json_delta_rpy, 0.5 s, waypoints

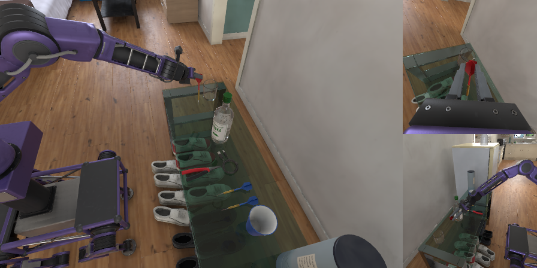R 744 273 215, 60 52 -62, 79 -53 31, 22. Camera 554 -433 753, 19 57 -80, 97 -25 4

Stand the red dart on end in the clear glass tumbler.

{"arm": {"position": {"x": 66.8, "y": 68.6, "z": 45.0}, "rotation": {"roll": 25.0, "pitch": 2.1, "yaw": -25.6}, "grip": 0.15}}
